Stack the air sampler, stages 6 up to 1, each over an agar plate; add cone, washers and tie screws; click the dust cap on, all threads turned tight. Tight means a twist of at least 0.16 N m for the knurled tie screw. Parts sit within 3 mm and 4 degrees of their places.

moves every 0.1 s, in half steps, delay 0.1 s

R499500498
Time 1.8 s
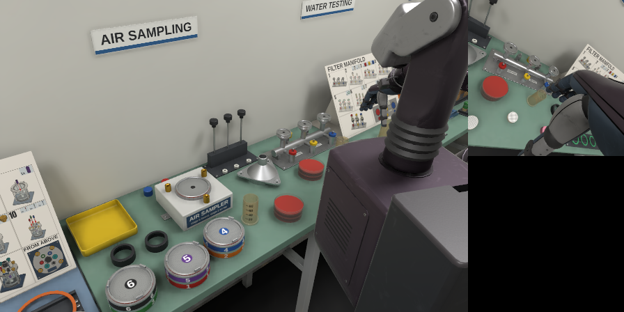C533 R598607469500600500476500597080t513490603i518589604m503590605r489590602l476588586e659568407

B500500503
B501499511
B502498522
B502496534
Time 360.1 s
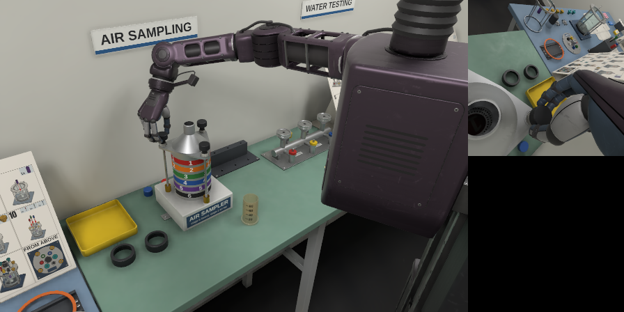C533 R455615454509598515450517415024t513520605i520557606m506557606r492534556l482532550e524556456

R498500501503576500500t500506499m499497499
R498498501501608502500
R500498500500616503500e536454527
R500498500498614501500i499497499
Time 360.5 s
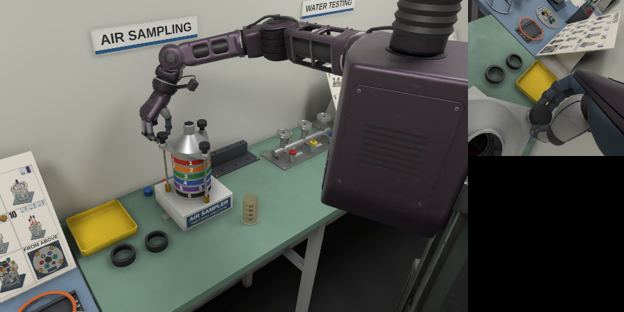C533 R455615455515598511419519445023t511521605i520558605m505557605r492534556l482532550e530552461

R500498500498610501500t502506498i499496499
R500498500498608501500e499476498
R500498500500612500500t502506499m501497499e493500495
R501498502500622500500i500498500
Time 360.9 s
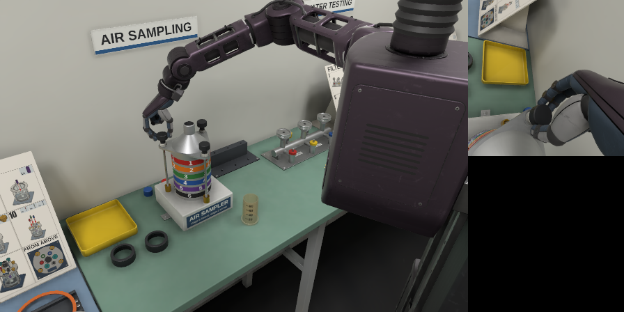C533 R455615455518598498403518515023t511521604i520557605m505557605r492534556l482532550e532544462

R501498502501630502500t502510498i500496499m500496498r500500498l500501499
R503498500501632502500t502516496i499493499m499493498l500500498e449492465
R502498499501632502500t502515496i499494498m499494498r500500497e437478451
R504498499500634500500t503513497i499495499m500496499l501500498e429470439
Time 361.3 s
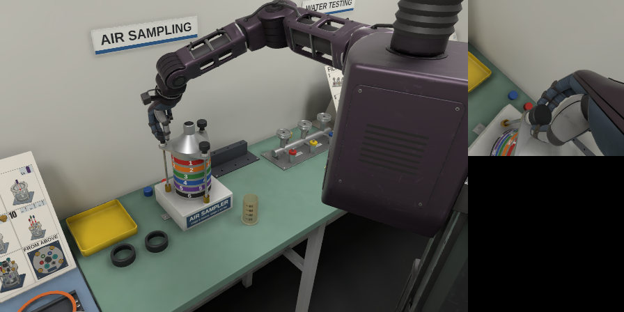C533 R455615455510598485446518582022t511521604i520557605m505555605r492534554l482533549e526545458

R503496500500616500500t502507498i500498499m500498499r500500499l500501499e437470438
R502496499500576500500t501501500i500500501m501500500r500500501l500500501
R500496500503522500500t500498500i500502500m500502500
R499498498506462500500t501496500i500504500m500504500
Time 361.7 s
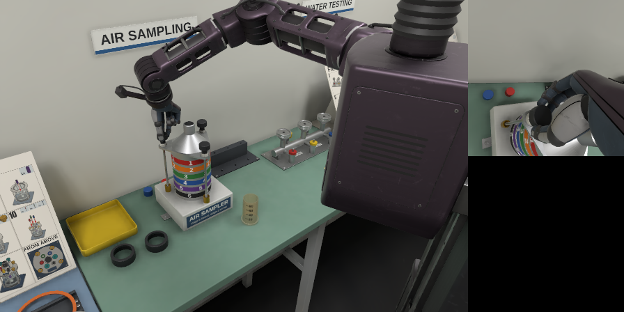C533 R455615455497599483516517597023t510520604i520557605m505556605r492534553l482533547e515540448

R499498498507420499500i500505500m500504500e528478523
R499498496507402499500t501498500e543488537
R500500494507398502500e556508550
R499500493507396505500m500501500r500500501
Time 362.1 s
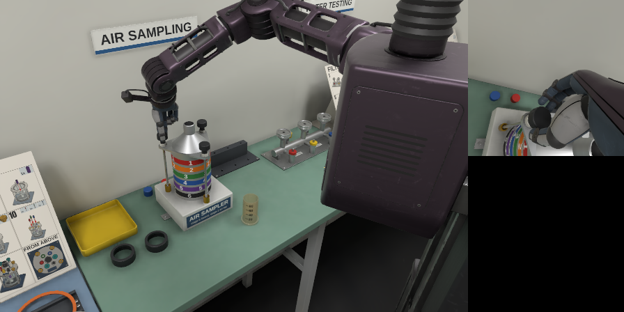C533 R455615455504599487476513596031t511516604i520561605m505560605r492534554l482533548e519537452

R499500496507398505500t501500500m500502500l500500501
R500498494505398506500
R500498494504400507500r500500501l500500501
R502498496504398507500e550522531
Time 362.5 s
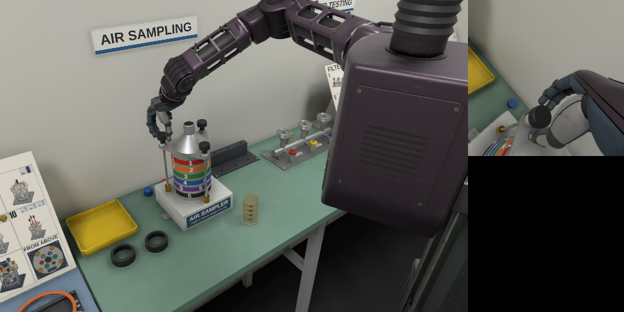C533 R455615455507600496420508559033t512516605i520562606m505562605r492534555l482533549e530540460

R502500496502416506500
R502498499501452504500
R500498497500482503500
hold
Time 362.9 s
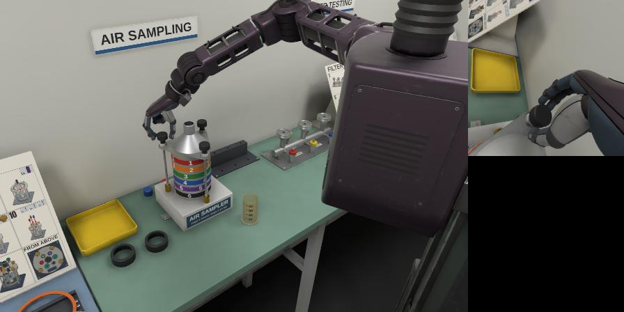C533 R455615455504600500400504508033t512516604i520562606m505562605r492534555l482533550e537543464

hold
hold
hold
R502500499
R503502497
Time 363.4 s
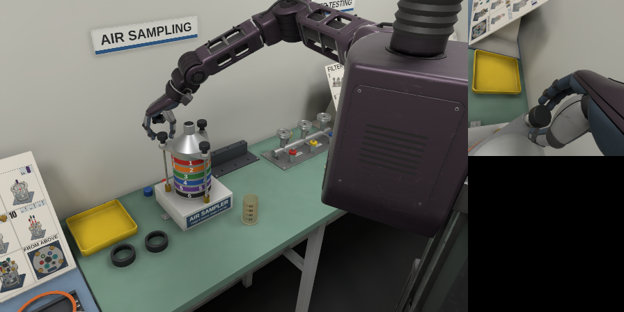C533 R455615455503600500400503506033t512516604i520562606m505562605r492534556l482533550e537543464

hold
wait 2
R499498496
R498496494499500498500t501505500i500494500m500495500
hold
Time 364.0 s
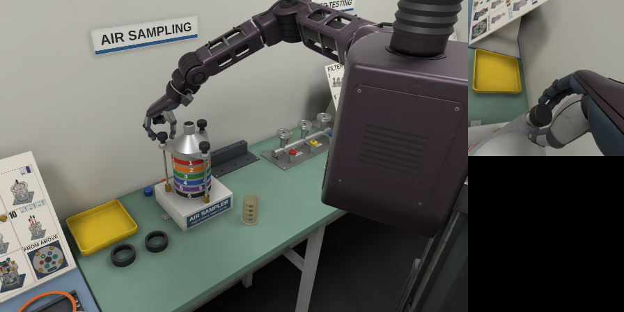C533 R455616455503600500400503506033t512516604i520562606m505562605r492534556l482533550e537543464

Rt501505500i500494500m500495500
Rt500499500i500494500m500495500
Rt500499500i500494500m500495500
Ri500499499m500497500
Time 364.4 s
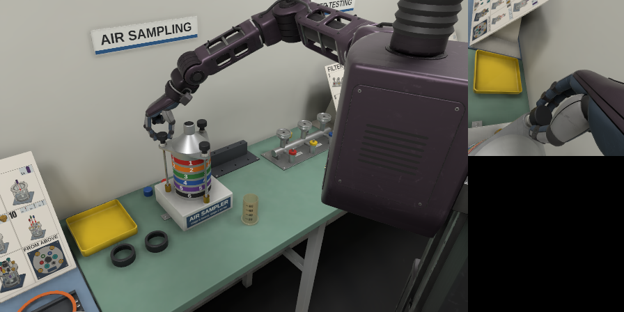C533 R455615455504600499400504506024t512519605i520555606m505556605r492534556l482533550e537543464

Rt501512498i499493498m500496498r500500499
Rt502524493i498489496m500492496r500500497l501500498
R503500497500506500500t503527491i498486496m500490495
R503500497502536499500i497486495m499489495e497512500
R500498497502568499500i497485495m499488495r500500498l501500498
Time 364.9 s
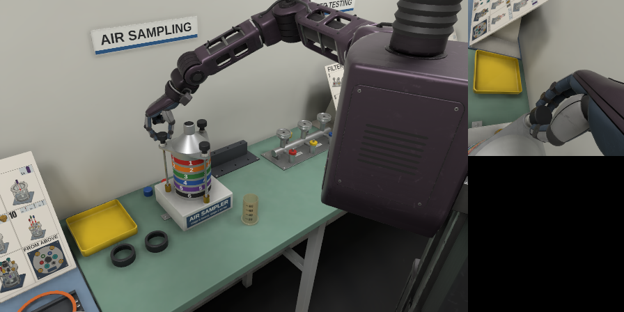C533 R455616455504600499400504507020t512521604i521554606m505555605r492534553l482533548e537543464

R502498499501590502500t504526490i497484494m499487494r500500498
R502498499501590502500t504529489i497483494m500486494r500500498l500500498
R502498499501574502500r500500498l500500498
R500498497500556500500r500500498
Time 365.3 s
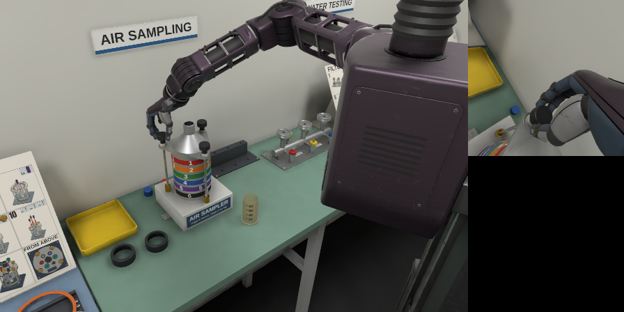C533 R455616455503600498417504556020t512522604i521554606m505554605r492534551l483533546e533545463

R502498499500546500500r500500498l500501498e472496482
R502498499500542500500
R502498499502542499500e473492481
R502498499502540499500r499501499l500501499
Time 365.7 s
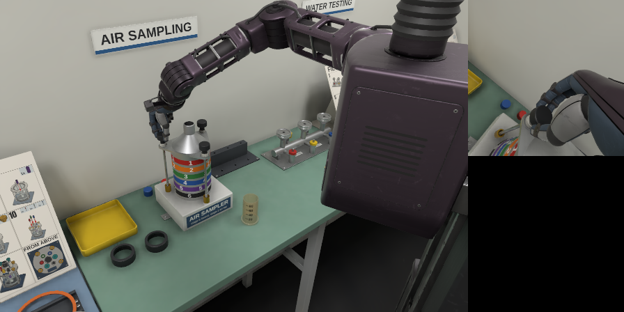C533 R455615455502600497441504581020t512521604i520554606m505554605r492534549l482533544e528545459

R500498497500540500500e470492478
R502498496500540500500e467484473
R503498497500542500500e468480472
R503498497502540499500t507529488r500501499l500501500e467486471
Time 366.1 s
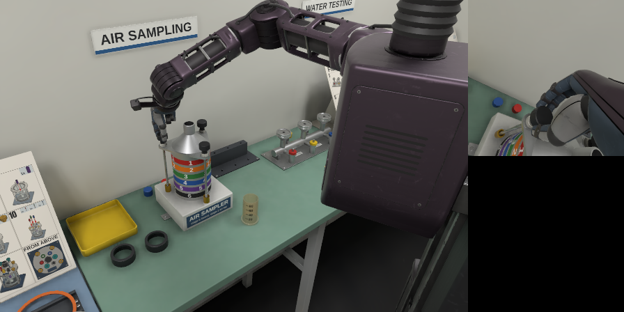C533 R455616455501600496465504594019t510521604i520553606m505555605r491534548l482534543e522544455

R503498497502526499500
hold
R503498497500502500500
Rt510529488m499485493r500501499
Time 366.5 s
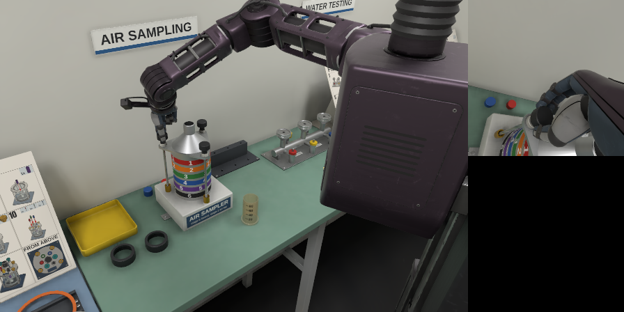C533 R455616455501600497483503598019t508522604i520553606m506555605r491535547l482535543e518542451

hold
Rt506516496i499492497m499492497
Rt499500500i500499500m500499500r500499500
Rt500498500i500502500m500502500
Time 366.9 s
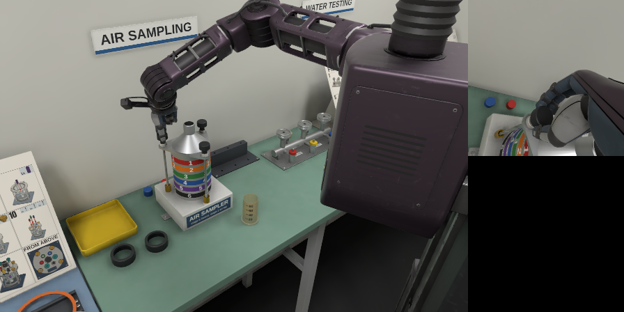C533 R455616455501600497483503599020t509521604i521553605m505555605r492536547l482535543e518542451

Rt500496500i499504500m500504500
Rt501493500i500511500m500509500r500500501l500500501
Rt503494500i500511499r500499503l500498504
Rt503497500i500507499m500504500r500499506l500499503
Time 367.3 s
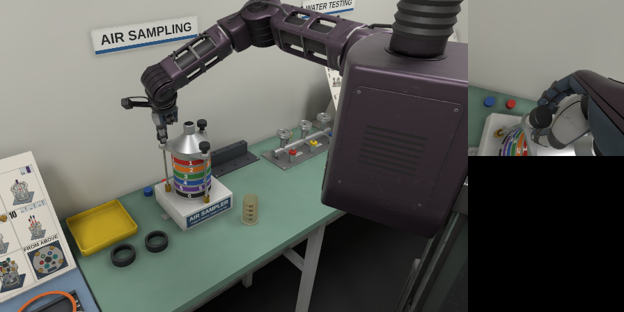C533 R455615455501600497483503599033t509515604i520561606m506562605r492535548l482535543e518542451

Rt503500500i499501500l501498504
R500490497l501499503e497488497
R500478497t501501500r500500502e496470493
R500464497i500499500r500500502e500462494
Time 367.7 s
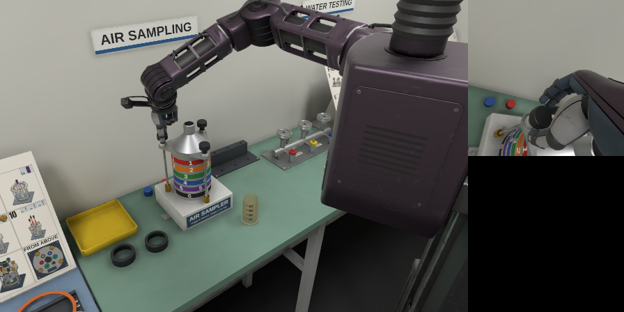C533 R455615455501600497483503599037t512514604i520564606m506564605r492534553l482533548e518542451

R500458497l500500502e503460495
R502462499e506468498
Rr500500501l500500501e503482497
hold
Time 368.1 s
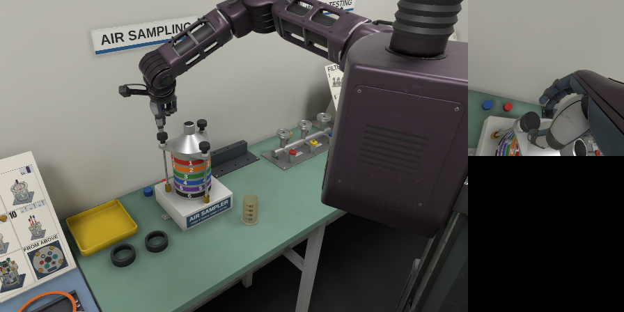C533 R455608455501600497483503599036t512514604i520564605m506564605r492534555l482533550e518534450

hold
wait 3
R499498496
hold
hold
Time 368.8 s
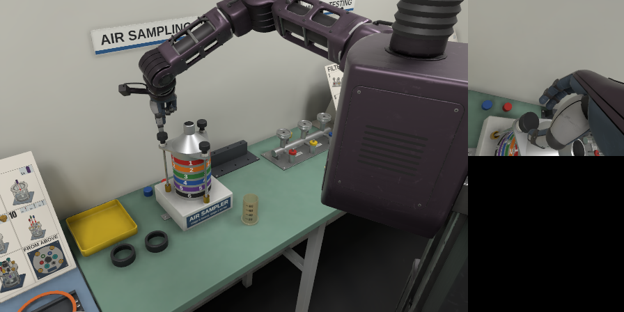C533 R455607455501600497483503599036t512514604i520564605m506564605r492534555l482533550e518534450

hold
R502504496500466500500i500499500m500499500
R502510496500432500500t501506499i500497499m500497499r500500499l500500499
R503512497498412501500t501500500i500499500m500499500r500499500l501500500e557516551
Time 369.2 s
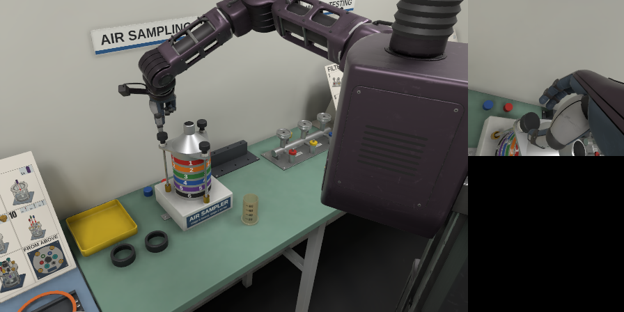C533 R454608455502600497476504597036t512514604i520563605m506564605r492534555l482533550e519534451

R503514497498408501500t500500501r500500501e565530555
R503514497498408501500r500500501e563534549
R500514497501414502500e551524535
R500516497501442502500
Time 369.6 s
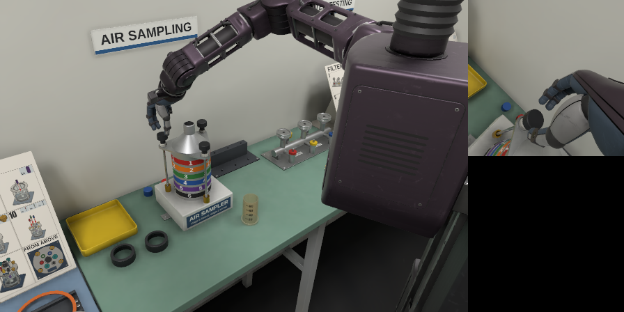C533 R455611455503600497425504566034t512515605i520563605m506563605r492534556l483533550e530538460

R500520497
R502518496
R500514494
R500506497
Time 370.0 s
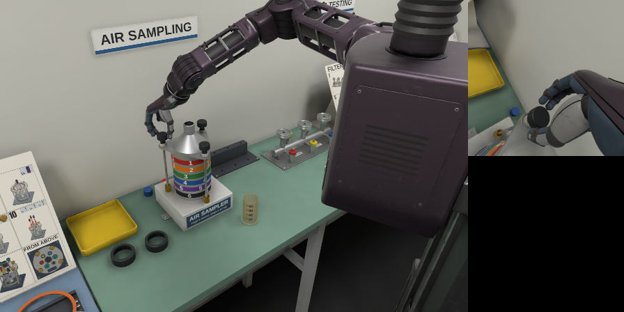C533 R455614455503600499411504545034t512516605i520563605m506563605r492534556l483533550e533541462

hold
hold
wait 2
R500500497500498500500t500507500i500495500m500495500
hold
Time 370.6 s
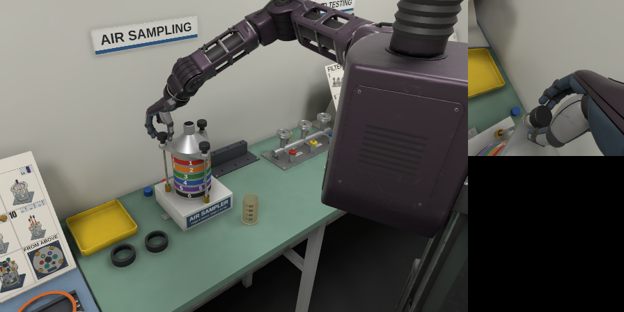C533 R455615455503600499411504545034t512516605i520563605m506563605r492534556l483533550e533541462

R502500499t500507500i500494500m500495500
Rt500502499i500494500m500495500
Rt500501499i500494500m500495500
Rt500503499i500499500m500499500
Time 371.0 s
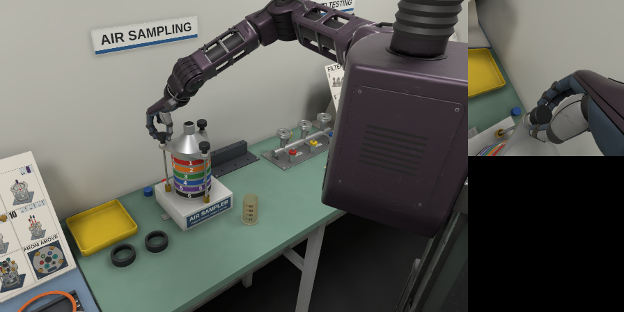C533 R455616455503600499410504544024t513520605i520557606m506557606r492534556l483533550e533542462

Rt501515497i499495498m499496498r500500499l500500499
Rt502526492i499490497m499491496r500500497l500500498
R500498497500504500500t503533487i498485495m499487494
R500498497500516500500t503531487l500500498
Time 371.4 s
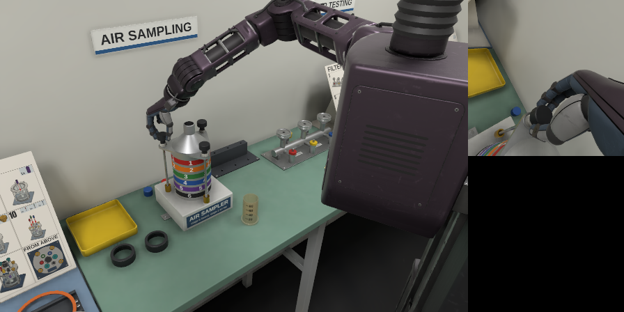C533 R455616455503600499411504544021t513522605i520555605m505556605r492534555l483533549e533542462

R499498498500530500500i497484494m500486494r500500498l500500498
R499498498500538500500r500500498
R500498500500542500500t506531487r500500498l501500498
R500498500500542500500e477498486
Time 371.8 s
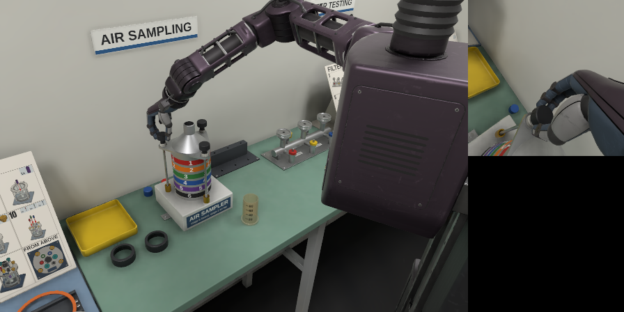C533 R455616454503600498419504558020t509522604i520554605m506556605r492534552l482533547e531542461

R501498502500540500500t510531487i498486495r500500498l500500498
R503498500500526500500
Rt513531487m499485493r500500498l500500498
hold
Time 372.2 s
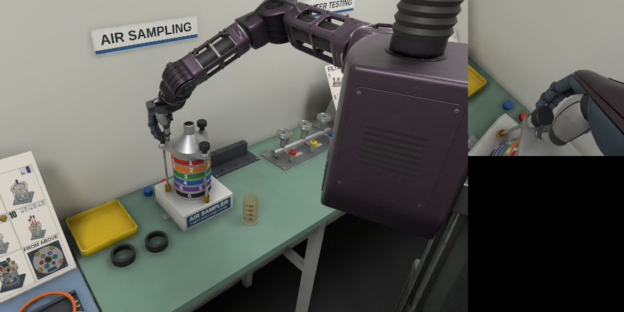C533 R455616454502600497435504576019t506523604i521553605m506556605r492533550l482533545e528542459

R502498499502502499500t515531487r500501499l500501499
hold
hold
Rt515532486r499501499l500501499
